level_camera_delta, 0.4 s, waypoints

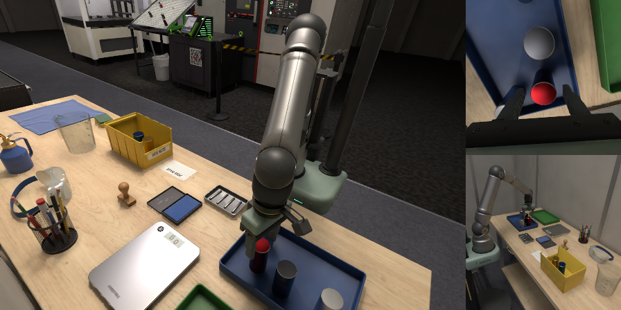R 91 487 366, 0 100 0, -76 0 -66, 64. Camera 578, 3 55 84, 100 -5 0

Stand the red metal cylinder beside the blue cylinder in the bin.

R500523500500500500500
